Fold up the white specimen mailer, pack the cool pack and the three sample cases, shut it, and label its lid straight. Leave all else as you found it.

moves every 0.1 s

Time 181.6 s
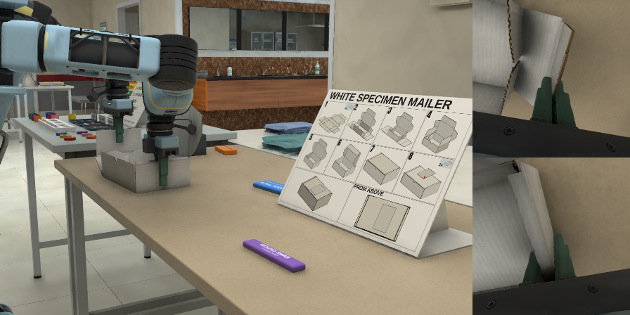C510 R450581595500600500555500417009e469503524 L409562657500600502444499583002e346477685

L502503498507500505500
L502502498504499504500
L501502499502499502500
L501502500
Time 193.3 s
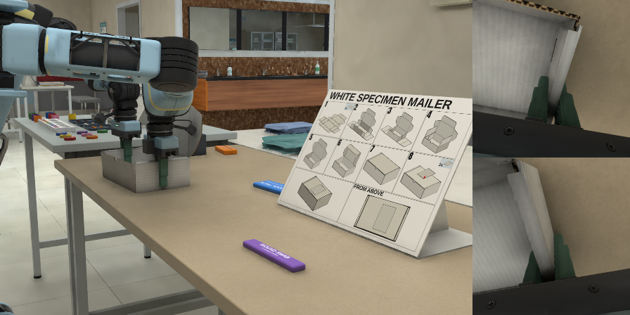C510 R450582595500600500555500417009e469504524 L418577644500600501445500583009e362483679

L501514500499500500506
L500515500
L500514500
hold
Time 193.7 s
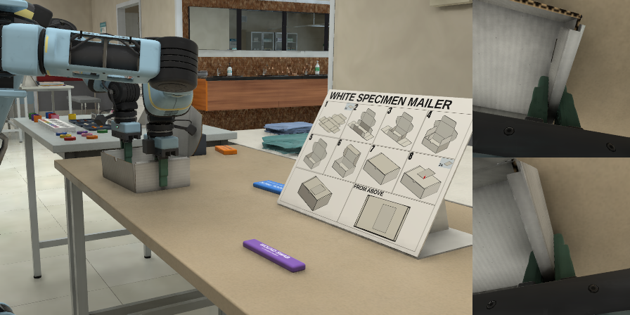C510 R450582595500600500555500417009e469504524 L418578644501600501445500583009e362484679

hold
L500514500
hold
hold
hold
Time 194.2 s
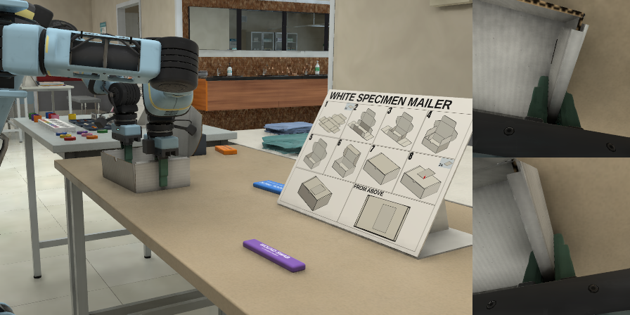C510 R450582595500600500555500417009e469504524 L418580644501600500445500583009e362485679

R500502499500500500515 L500504499500500500514
R500501500500500500523 L500502499500500500523
R499497502 L501498498
R498493503 L502494498
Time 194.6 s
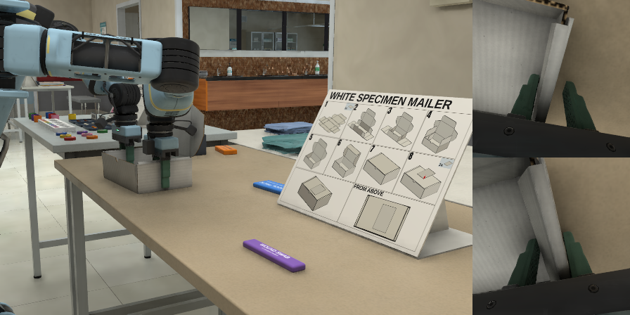C510 R450582595500600500555500417032e469504524 L418580644500600500445500583032e362485679

R497492503 L502494497
R498493503 L501495498
L500496499
hold
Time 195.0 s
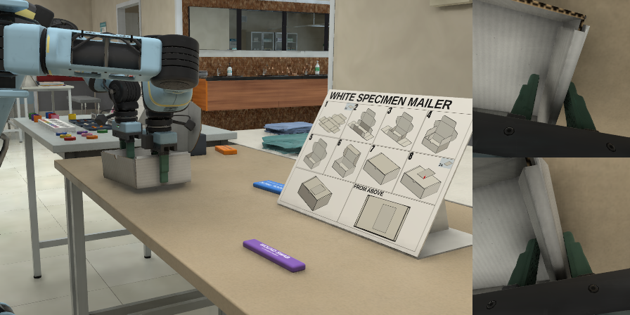C510 R450579596500600500555500417032e469503524 L419578643501600500445500583032e362484679

hold
R500500500
R500501500 L500501500500500500497
R500504500
R501508499 L499501501500500500497
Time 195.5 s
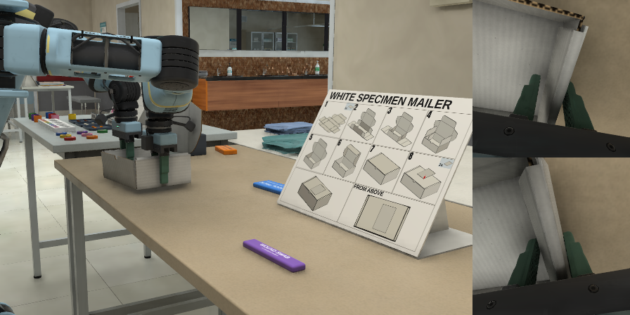C510 R450580596500600500555500417032e469503525 L419578643501600500445500583028e362484679

R502506500502500498500e500499499 L499500502500500500497
R502503501504500495500 L498500503500500500497
R502499501506500491500 L498500502500500500497
R502498501507500488500 L499501501500500501497
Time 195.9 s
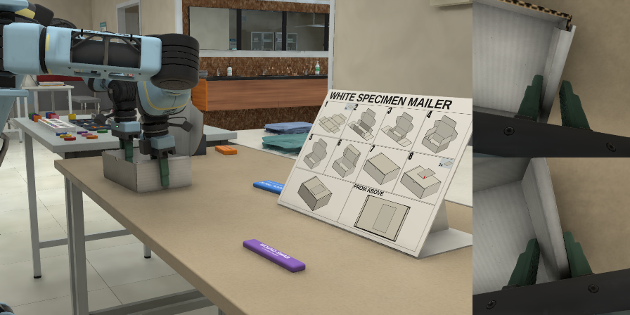C510 R451581596510599507556500417032e469502523 L418578644501600500445500583023e361484679

R503495502508500487500 L500501501500500500497
R504495502509500487500 L500503500500500500497
R505495502509500487500 L499503500500500500497
R505495502508500487500 L500501500500500500497
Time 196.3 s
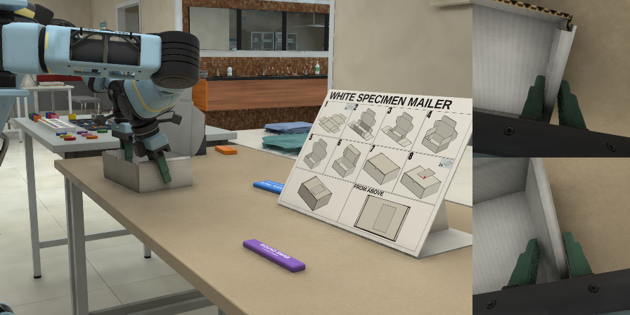C510 R452579597529593520556501417032e469501522 L418578644501600500445500583017e361484679

R505495503508500487500e499498502 L500501500500500500497
R504496503507500488500 L500501500500500500497
R503496502505500492500 L500500500500500500497
R502499500503500496500 L499500500500500500497
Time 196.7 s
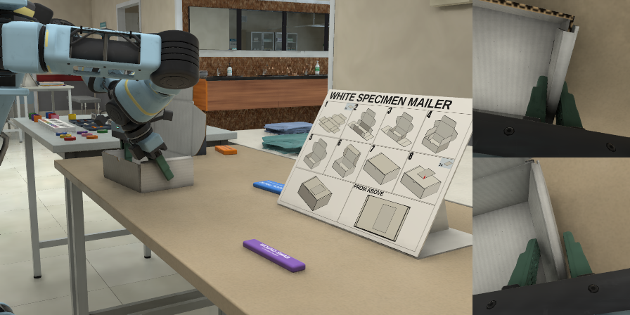C510 R454577598542586529556500417032e469501522 L418578644501600500445500583011e362484679

R502500500502500498500 L500500500500500500497
hold
L500500500500500500497
hold
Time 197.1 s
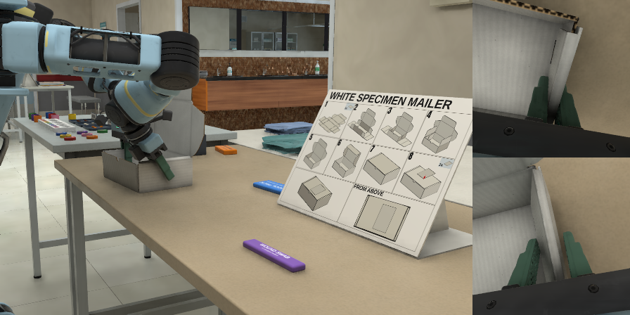C510 R454577598543585530556501417032e469502522 L418578644501600500444500583009e362484679

hold
R501501499499500499497
R502502499499500499496
R502502499500500500497
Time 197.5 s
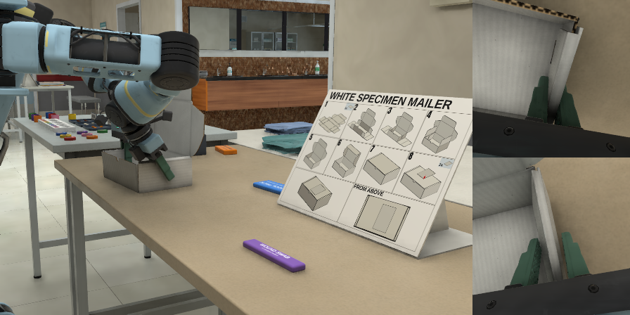C510 R455577598544585529556500417026e469502522 L418578644501600500444500583009e362484679

R502502498
R501502498500500500497
hold
R500502500500500500497
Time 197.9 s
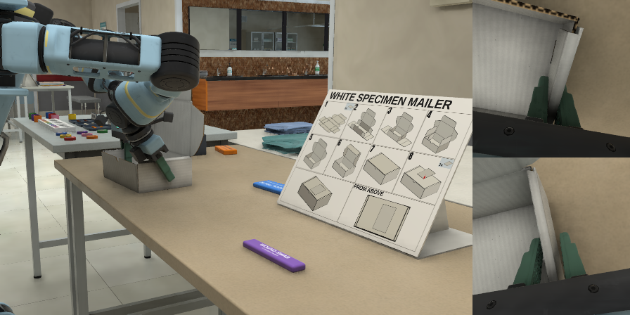C510 R455578598544585530556500417021e469502521 L418578644501600500444500583009e362484679

hold
R501501500500500500497
hold
R500500500500500500497
